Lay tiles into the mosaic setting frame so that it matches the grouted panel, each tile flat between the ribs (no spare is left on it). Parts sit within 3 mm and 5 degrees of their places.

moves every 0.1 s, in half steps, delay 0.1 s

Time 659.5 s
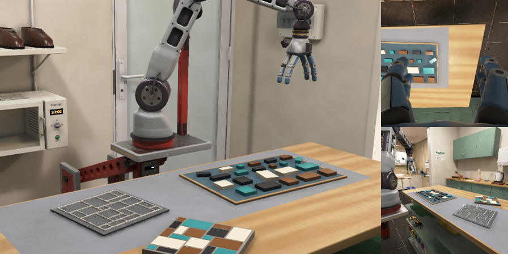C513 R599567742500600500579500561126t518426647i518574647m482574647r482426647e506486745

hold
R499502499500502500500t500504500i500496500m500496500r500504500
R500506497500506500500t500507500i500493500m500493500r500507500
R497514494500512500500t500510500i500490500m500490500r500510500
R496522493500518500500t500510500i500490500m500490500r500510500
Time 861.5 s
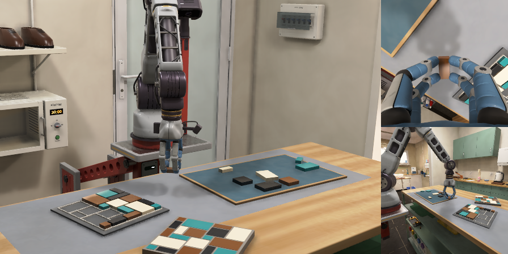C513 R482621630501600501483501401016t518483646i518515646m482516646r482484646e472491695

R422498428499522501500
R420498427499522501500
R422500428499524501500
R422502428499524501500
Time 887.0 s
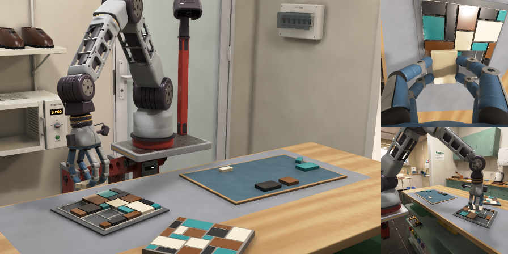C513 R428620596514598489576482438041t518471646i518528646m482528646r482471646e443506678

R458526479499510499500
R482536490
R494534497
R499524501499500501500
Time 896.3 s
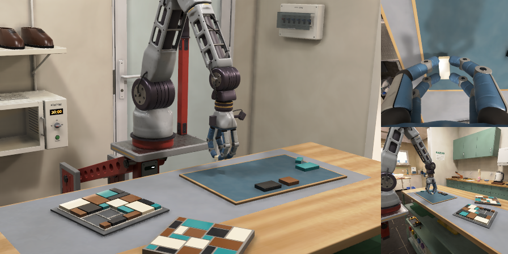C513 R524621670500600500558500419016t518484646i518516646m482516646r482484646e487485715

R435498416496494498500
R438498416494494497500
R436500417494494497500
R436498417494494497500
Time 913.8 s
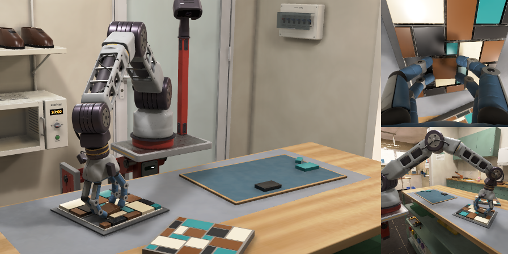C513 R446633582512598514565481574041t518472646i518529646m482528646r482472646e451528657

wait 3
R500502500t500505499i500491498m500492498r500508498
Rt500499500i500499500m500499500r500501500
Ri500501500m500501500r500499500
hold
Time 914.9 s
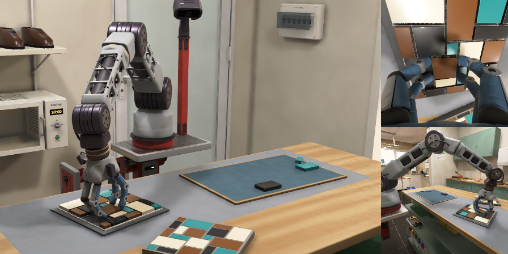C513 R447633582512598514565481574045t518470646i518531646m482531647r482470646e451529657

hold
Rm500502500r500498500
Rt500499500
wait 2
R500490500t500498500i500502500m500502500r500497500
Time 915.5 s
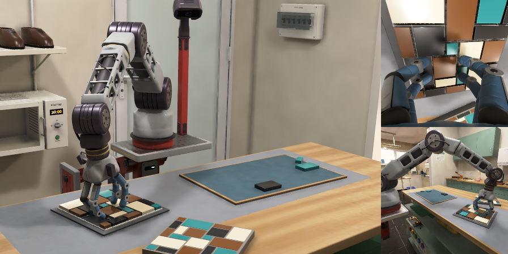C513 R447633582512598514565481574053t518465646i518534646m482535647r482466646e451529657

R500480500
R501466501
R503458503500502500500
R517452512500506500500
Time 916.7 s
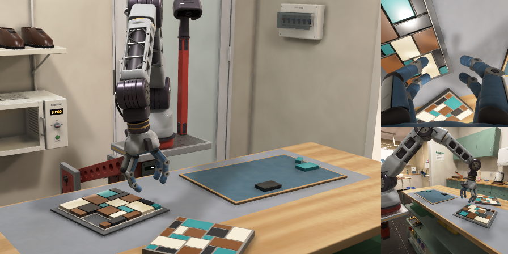C513 R476621603514599508586484548057t518464646i518536646m482536646r482463646e466505676

R584500558500528503500
R583500559500528503500
R583500559500528503500
R583500559500528503500
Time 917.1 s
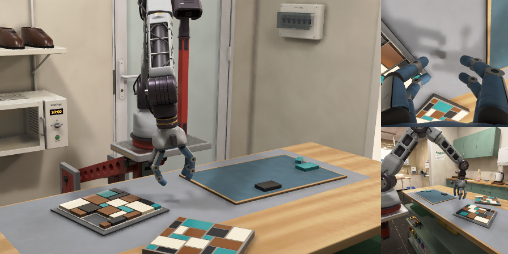C513 R494621615513599504595486529057t518464646i518536646m482536646r482463646e474498685

R584500561500526503500
R584500561498526504500
R584500558498528504500
R584502558500528503500
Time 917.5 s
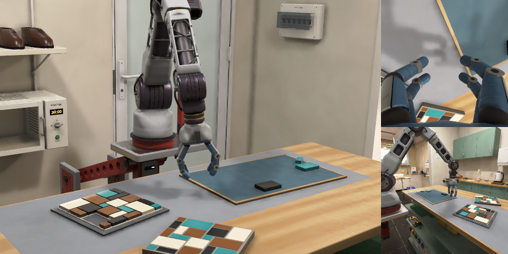C513 R512621628510599500599490509057t518464646i518536646m482536646r482463646e483494693

R583500559501528504500
R583500559501528504500
R584500558500528503500
R583500559500528503500
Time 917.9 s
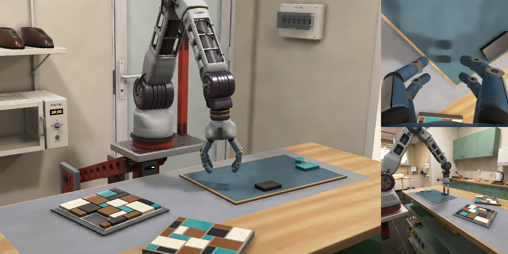C513 R530621641507600499599493489057t518464646i518536646m482536646r482463646e491492700

R584502561503528503500
R586502559503528503500
R584502558503528503500
R583500559501528501500
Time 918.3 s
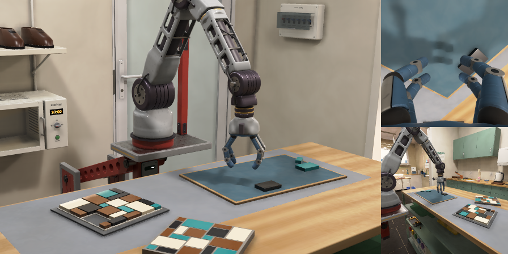C513 R547621654503600499595496468057t518464646i518536646m482536646r482463646e501493706

R583500559501528501500
R583500559503528503500
R583500559503528503500
R584500558501528501500
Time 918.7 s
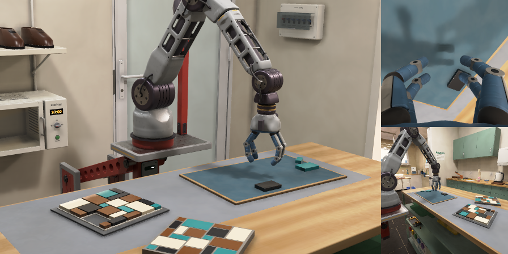C513 R565621666501600499586499449057t518464646i518536646m482536646r482463646e510495710

R584500558501528501500
R583502559503528500500
R582500558501528499500
R582502558501526499500
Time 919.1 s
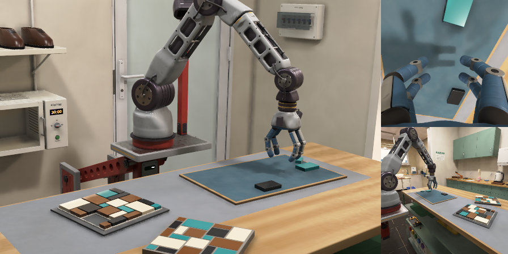C513 R583621679500600500574500432057t518464646i518536646m482536646r482463646e520499715

R582502558500526500500
R579506555500526500500
R572514548501524499500
R549534531501516499500
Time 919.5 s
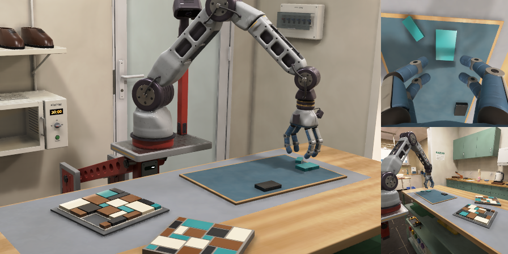C513 R598622690499600500561500421057t518464646i518536646m482536646r482463646e527503719

R524550516
R505550506500502500500
R501540501
R500526500
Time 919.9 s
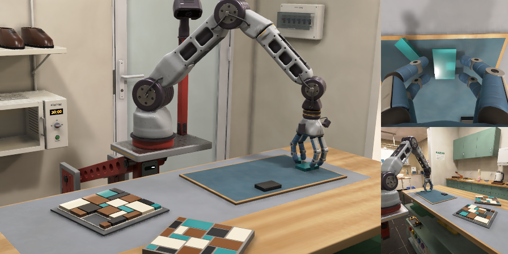C513 R603632693499600500557501418057t518464646i518536646m482536646r482463646e534509719

R500512500
R499504501
hold
R500500500
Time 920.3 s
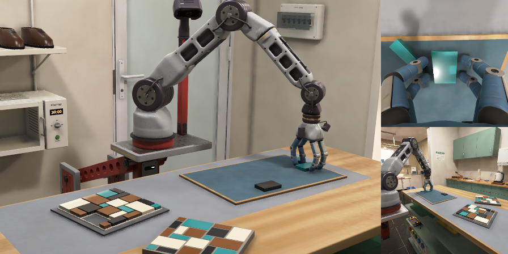C513 R603634693499600500557500418057t518464646i518536646m482536646r482463646e536510719

hold
Rt500501500i500498500m500498500r500501500
Rt500505500i500495500m500495500r500505500
Rr500508500
Rt500505500i500495500m500495500r500505500
Rt500505500i500495500m500495500r500505500
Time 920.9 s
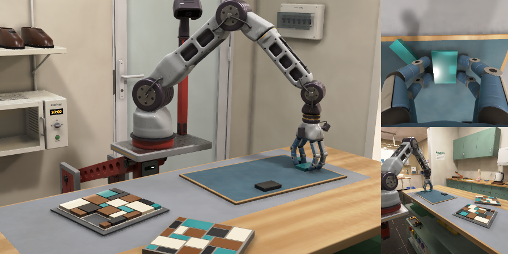C513 R603634693500600500557500418048t518468646i518532646m482532647r482469646e536510719

Rt500505500i500495500m500495500r500504500
Rt500502499i500496499m500496499r500504499
Rt500506499i500490498m500490498r500510498
Rt500510497i500484495m500484495r500516495
Ri500484496r500516496
Rt500510497
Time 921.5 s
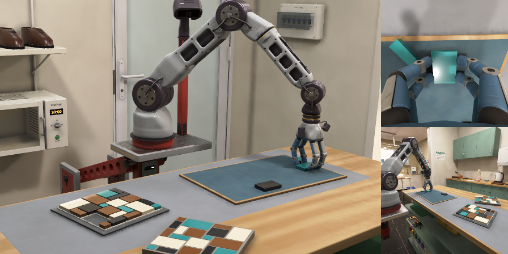C513 R603634693500600500557500418042t518471646i518529646m482529646r482471646e536510719

hold
hold
R500490500
R500480500
R501466499
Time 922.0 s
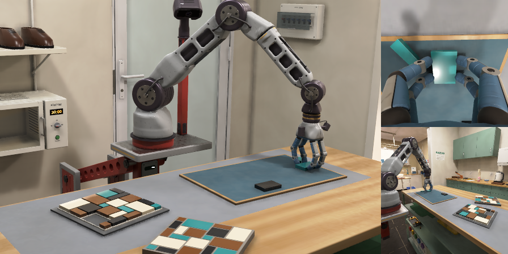C513 R603633693500600500557500418041t518471646i518528646m482528646r482471646e536510719

R497454497
R485450487500496500500
R467456473500490500500
R443472457500482500500
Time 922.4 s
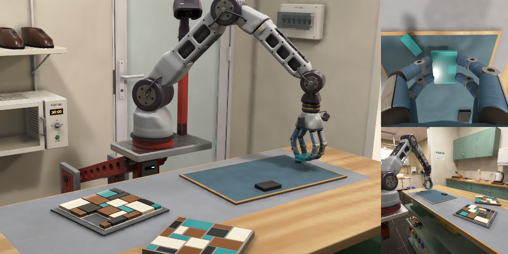C513 R599623690500600500560500420041t518471646i518528646m482528646r482471646e529504719

R427488445500476500500
R419500437500474500500
R417500438500474500500
R417498438499472499500
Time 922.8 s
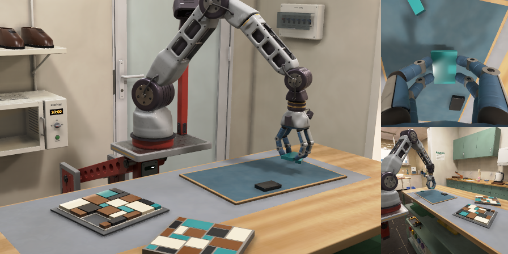C513 R583622677500600500573500432041t518471646i518528646m482528646r482471646e520499714

R417498438499472499500
R416498437497474500500
R414498438497474500500
R416498439499474499500
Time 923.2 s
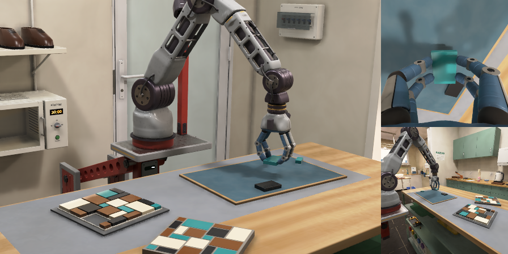C513 R565621664502600499586498448041t518471646i518528646m482528646r482471646e510495709

R414500438499474499500
R416498437499474499500
R416498439499474499500
R417498441497474497500
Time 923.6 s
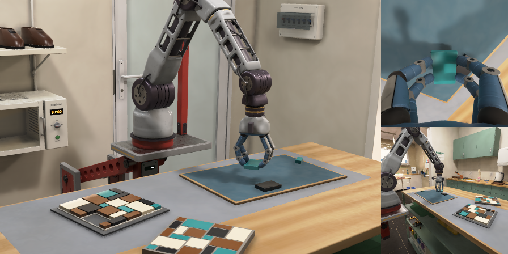C513 R547621651504600499594496466041t518471646i518528646m482528646r482471646e500494704

R416498439497474497500
R417496438497474497500
R419498437500472497500
R417498438500472497500
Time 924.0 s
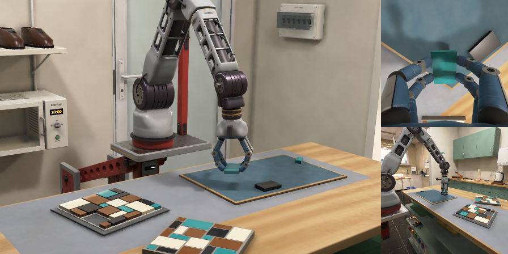C513 R529620637507600499599493485041t518471646i518528646m482528646r482471646e491493698

R416500437500474497500
R414498438497474497500
R417500438499474496500
R417498438500474497500
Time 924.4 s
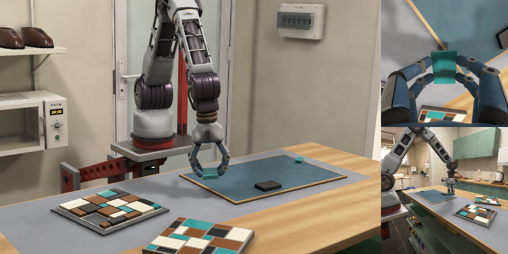C513 R511620624510599501599490505041t518471646i518528646m482528646r482471646e483495691

R417502438500474497500
R416500437500474497500
R416500437500472497500
R417498438500472497500
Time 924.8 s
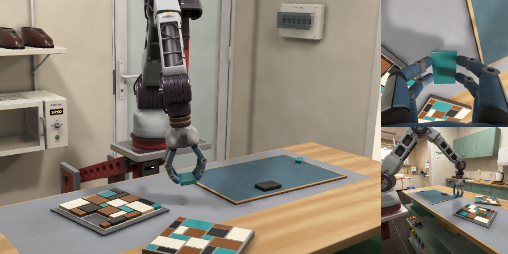C513 R494620610513599504596487524041t518471646i518528646m482528646r482471646e474500682

R418498439500474497500
R417498438500474497500
R416498437500474497500
R417498438501474499500
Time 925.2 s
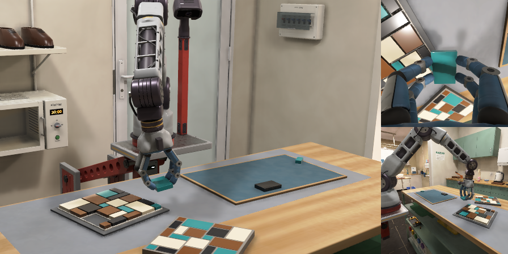C513 R478620599514599506590484540041t518471646i518528646m482528646r482471646e468505675

R420498438501474499500
R419498437500474497500
R416500437500474497500
R416500437500474500500
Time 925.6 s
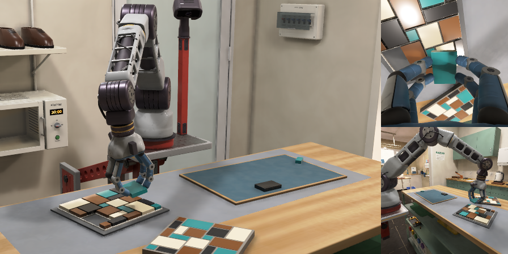C513 R458620584515598511579482559041t518471646i518528646m482528646r482471646e457519663

R418500439500474500500
R427504445500478500500
R441512454500482500500
R466526469500488500500
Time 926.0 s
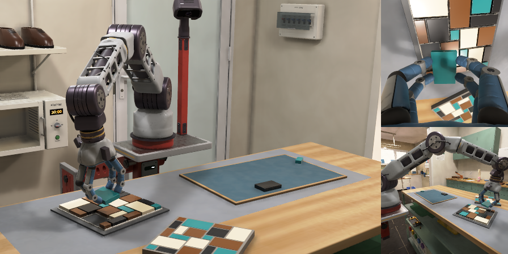C513 R444620573513598513569481570041t518471646i518528646m482528646r482471646e451530656

R485538487500494500500
R497534497
R500524500
R500516500
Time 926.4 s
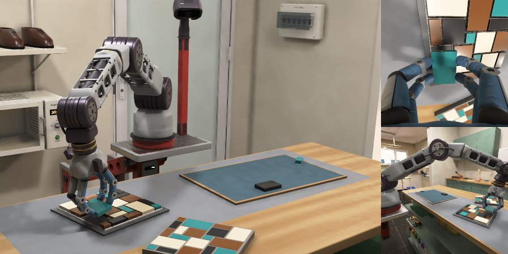C513 R441627570513598514566481573041t518471646i518528646m482528646r482471646e448540651

R500516500
R500510500
hold
hold
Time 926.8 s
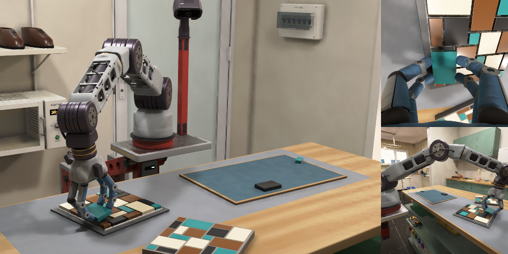C513 R441630570513598514566481573041t518471646i518528646m482528646r482471646e448540651

R500504500
R500510500
R500512500
R500508500
hold
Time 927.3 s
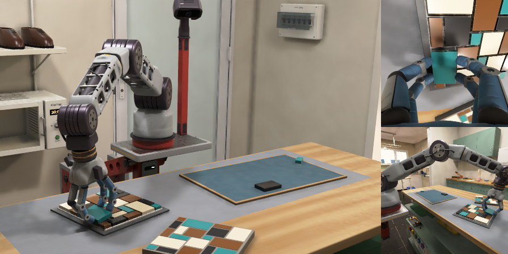C513 R441631570513598514566481573041t518471646i518528646m482528646r482471646e448541650

hold
R500500500
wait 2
R500500503
R500502503
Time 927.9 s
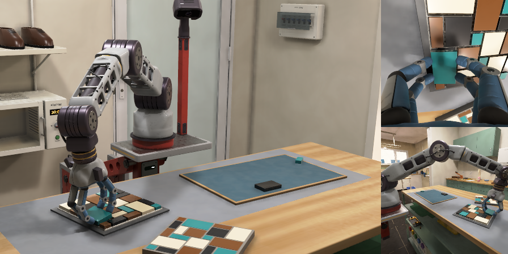C513 R441632570513598514566481573041t518471646i518528646m482528646r482471646e448541650

hold
hold
hold
R500502500500498500500
hold
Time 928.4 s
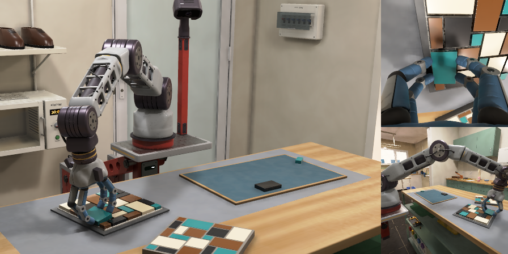C513 R441632571512598514565481573041t518471646i518528646m482528646r482471646e448541650

R500502500
R499502501
hold
R500500500
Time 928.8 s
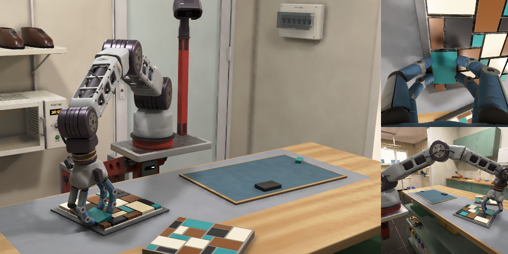C513 R441633571512598514565481573041t518471646i518528646m482528646r482471646e448541650

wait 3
Rm500486497r500516496
hold
hold
R500500500t500505499i500493499m500493499r500508499
Rt500499500i500499500m500499500r500499500
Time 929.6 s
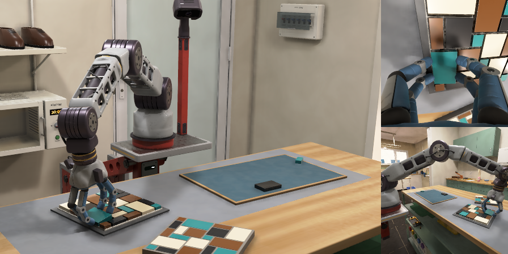C513 R441633571512598514565481573042t518471646i518529646m482529646r482471646e448541650

Ri500501500m500500499
Rt500499500m500500499r500499500
Ri500501500m500501500
Rt500499500i500501500m500501500r500499500
Rt500496500i500503500m500504500r500497500
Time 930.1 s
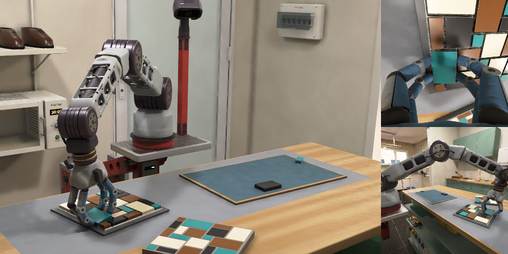C513 R441633571512598514565481573045t518469646i518530646m482530646r482469646e448541650

Ri500504500m500504500r500496500
Ri500504500
Rm500502500
hold
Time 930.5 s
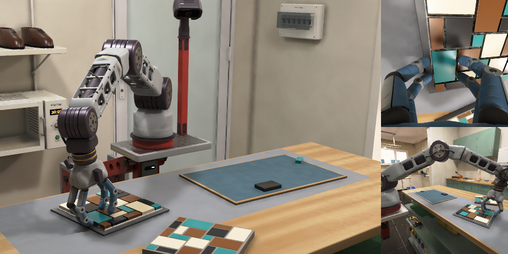C513 R441633571512598514565481573052t518466646i518534646m482533646r482466646e448541650

hold
R500494500t500496500i500504500m500504500r500496500
R500484500t500493500i500507500m500508500r500493500
R499468499t500490500i500510500m500511500r500490500
R500456500t500489500i500512500m500512500r500488500
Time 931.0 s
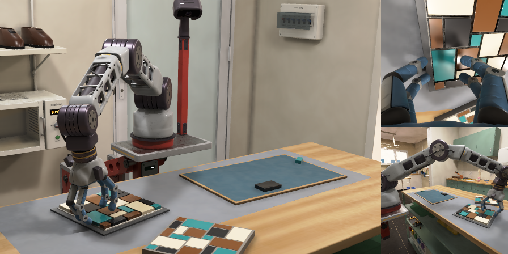C513 R441630571512598514565481573065t518459646i518540646m482540646r482460646e448540651

R500444503t500488500i500512500m500512500r500488500
R500432508497500503500t500488500i500512500m500512500r500488500
R498424524496500504500t500489500i500512500m500512500r500488500
R499420542494500505500t500489500i500512500m500512500r500488500
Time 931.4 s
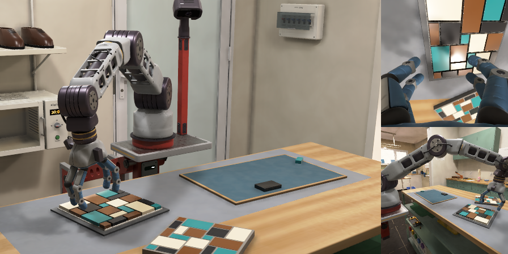C513 R440616573511599512566484574093t518445646i518554647m482554646r482446647e449531656

R498424557493500507500t500489500i500512500m500512500r500488500
R497428564491500508500t500490501i500512500m500512500r500488500
R498434565491500508500t500488500i500512500m500511500r500488500
R499438564491500508500t500493501i500509500m500508500
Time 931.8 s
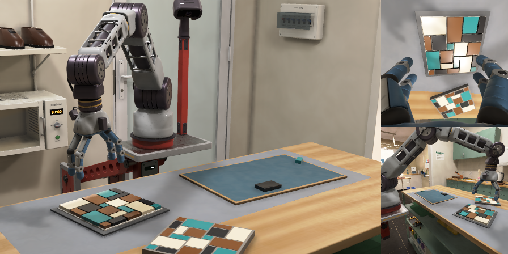C513 R440600586505600506566492574122t518431647i518569647m482569646r482431647e452510671

R498446557493500507500t500495500
R498454548494500505500r500499500
R497464538497500506500
R498472530498500504500
